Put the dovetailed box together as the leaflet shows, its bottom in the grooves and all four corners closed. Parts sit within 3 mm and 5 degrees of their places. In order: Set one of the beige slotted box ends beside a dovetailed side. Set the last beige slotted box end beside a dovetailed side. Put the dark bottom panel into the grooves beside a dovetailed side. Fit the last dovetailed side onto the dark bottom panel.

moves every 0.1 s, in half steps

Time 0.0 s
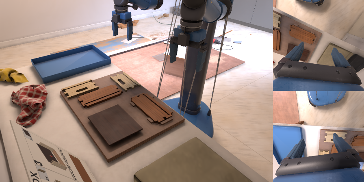C534 R481603522500600500575500434094e527570583 L544590416500600500575500434094e586556479

hold
B501503498
B505511494
L501500498 B510521489
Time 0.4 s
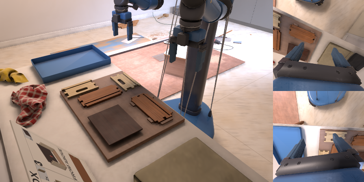C534 R482603522500600499574499433094e528570582 L543590415500600500574499433094e586556477

B515531484
B519540480
B523548476
B526552473
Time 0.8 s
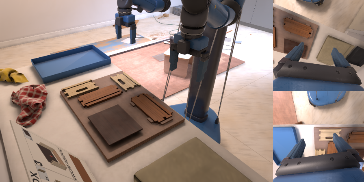C534 R487603508500600500570500428094e536570568 L541590398500600500570500428094e588556460

B528555471
B528556470
B528556470
B526553471
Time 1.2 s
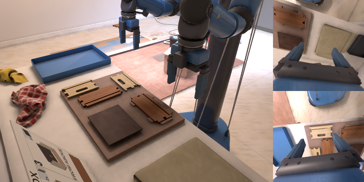C534 R492603492500600500563500422094e546570546 L535590376500600500563500422094e588556434

B524548474
B521542478
B517535482
B512525486
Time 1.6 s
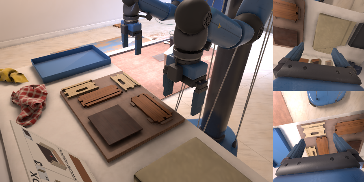C534 R494603479500600500558500418094e552570529 L530591361500600500558500418094e586556415

B507515492
hold
hold
hold
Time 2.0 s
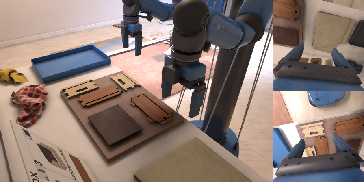C534 R494603478500600500557500418094e553570526 L529590360500600500557500418094e586556411

hold
hold
hold
hold
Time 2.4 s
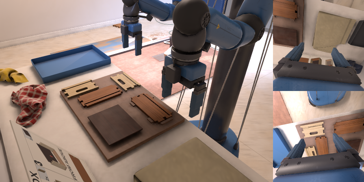C534 R494603478500600500557500418094e553570526 L529590360500600500557500418094e586556411

hold
hold
R498502503497498501500
R497506501497494501500
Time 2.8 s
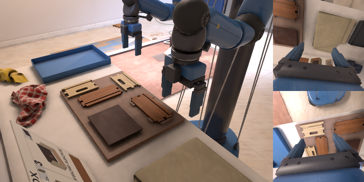C534 R494604479500600499558499419094e553570526 L529590360500600500557500418094e586556411

R496512500494486501500
R493516503489480502500
R492520505486478503500
R491522506486476503500
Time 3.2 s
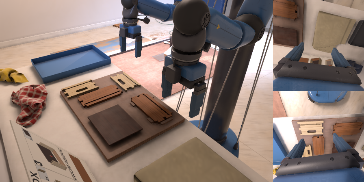C534 R492608479499600490570494429094e556570529 L529590360500600500557500418094e586556411

R490524508486472503500
R488524507486472503500
R490524505486474503500
R492524505486474503500
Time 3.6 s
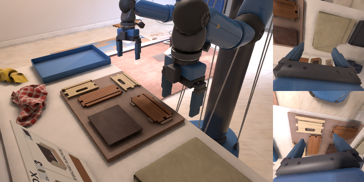C534 R490613480500598479583489446094e558570531 L529590360500600500557500418094e586556411

R492524505485472502500
R491524504483472504500
R492524505485474505500
R494522506486474503500
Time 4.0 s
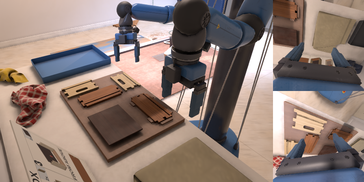C534 R488619481504595468593485467094e559570531 L529590360500600500557500418094e586556411

R493522507486474503500
R491524506486474503500
R491524506486472503500
R491522506486472503500
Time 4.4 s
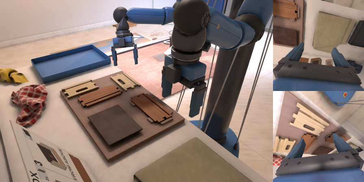C534 R486624483509591459598485489094e558570531 L529590360500600500557500418094e586556411

R493522507486474503500
R493522507485474502500
R493520507485474502500
R493520507486474503500
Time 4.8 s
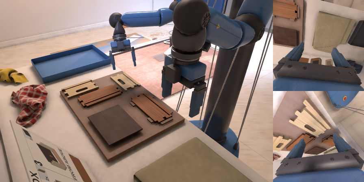C534 R485629484517586452598487511094e553570530 L529590360500600500557500418094e586556411

R493522507485472505500
R493522507485472505500
R493522507486474503500
R495522508486474503500
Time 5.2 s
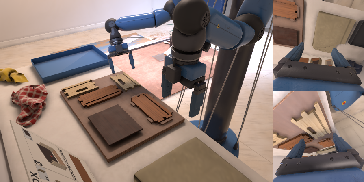C534 R483634486526581447594492533094e546569530 L529590360500600500557500418094e586556411

R495522508486472503500
R494522510486474503500
R493520507489476502500
R494516506492480502500
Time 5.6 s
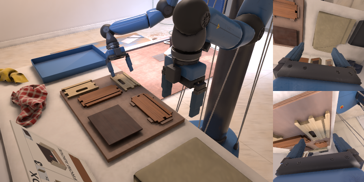C534 R482639487535576445586498551094e537567529 L529590360500600500557500418094e586556411

R497510505492486502500
R498506503494492501500
hold
R500500500502498501500
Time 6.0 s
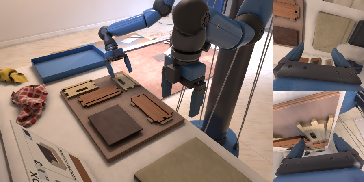C534 R481640488537574444583500556094e533566529 L529590360500600500557500418094e586556411

hold
R500500500500500500500
hold
hold
R500500500
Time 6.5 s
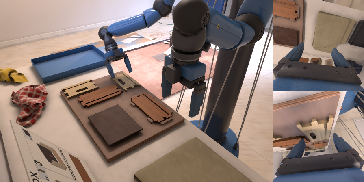C534 R481641488538574445583500556094e533566529 L529590360500600500557500418094e586556411

R503502499
R505504496
R507506493
R505506492
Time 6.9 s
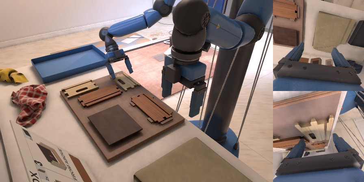C534 R482642487538574445583500556094e533566529 L529590360500600500557500418094e586556411

R504506493
R503506495
R505508496
R506508494
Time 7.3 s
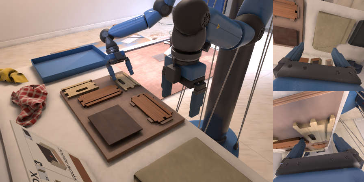C534 R483643486538574445583500556094e533566528 L529590360500600500557500418094e586556411

R506506494
R503506495
R503510495
R502510497
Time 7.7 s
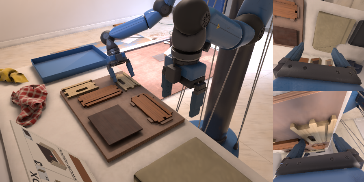C534 R484645484538574445583500556094e533566528 L529590360500600500557500418094e586556411

R502510497
R502510497
R501508498
R501506498
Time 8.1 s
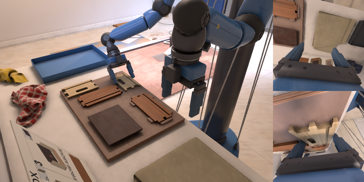C534 R484647484538574445583500556094e532566527 L529590360500600500557500418094e586556411

hold
R500500500
hold
hold
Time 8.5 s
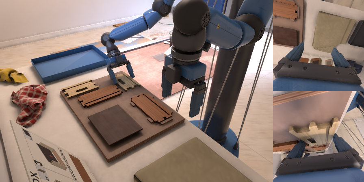C534 R484647484538574445583500556094e532566527 L529590360500600500557500418094e586556411

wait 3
R502500501500500500460
R502500501500500500460
R502500501500500500460
hold
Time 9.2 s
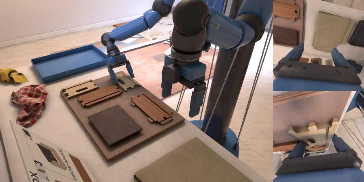C534 R484647484538574444583500556090e532566527 L529590360500600500557500418094e586556411

R501500498500500500490
R501500498500500500490
R500500500500500500490
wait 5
R500494500
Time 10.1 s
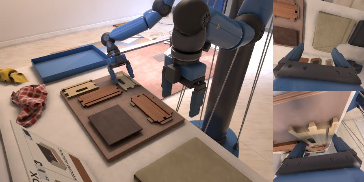C534 R484647484538574445583500556089e532566527 L529590360500600500557500418094e586556411

R500488500
R501478498
R502470497502500501500
R507466493508500505500
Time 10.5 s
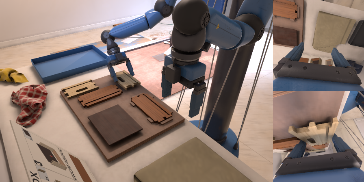C534 R484643483537575445583500556089e535567528 L529590360500600500557500418094e586556411

R510468488513500509500
R509472482517500511500
R507474481517500514500
R508478479519500515500
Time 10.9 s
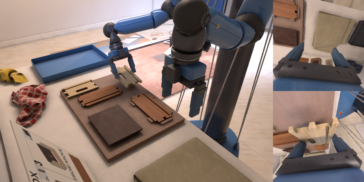C534 R486636480530584455583500556089e544569527 L529590360500600500557500418094e586556411

R511480479522500514500
R511482479522500514500
R511482479521500516500
R510482478523500517500
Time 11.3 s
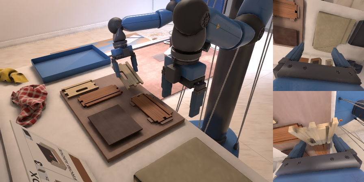C534 R489632475520594471583500556089e549570527 L529590360500600500557500418094e586556411

R511482479524500515500
R513482480522498514500
R511482479522498514500
R511482479524500515500
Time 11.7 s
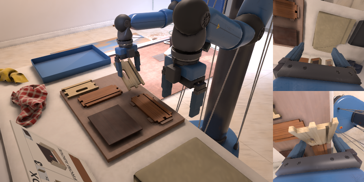C534 R491629471508599488582500557089e551570525 L529590360500600500557500418094e586556411

R512482477523500517500
R514486478523500517500
R511488479524500515500
R511490479524500515500
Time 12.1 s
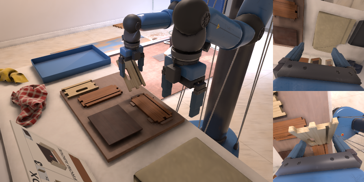C534 R494625466495600507583500556089e550569521 L529590360500600500557500418094e586556411

R512494477522500514500
R512494477522500514500
R511494479524500515500
R511496479523500517500
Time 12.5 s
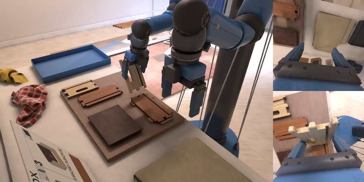C534 R496624461484596524583500556089e549568514 L529590360500600500557500418094e586556411

R511498479523500517500
R511496479524500515500
R510494478524498515500
R511496479522498514500
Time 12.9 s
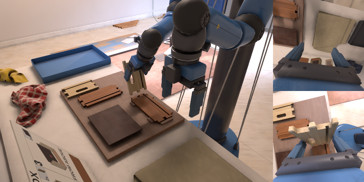C534 R499624456472587541582500557089e548565504 L529590360500600500557500418094e586556411

R512496477522500514500
R512496477524500515500
R512498477523500517500
R510502480517500514500
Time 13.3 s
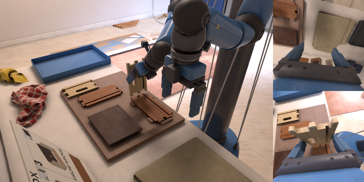C534 R501623451462574555582500557089e547560492 L529590360500600500557500418094e586556411

R509506487513500509500
R505508492510500506500
R503506495507500504500
hold
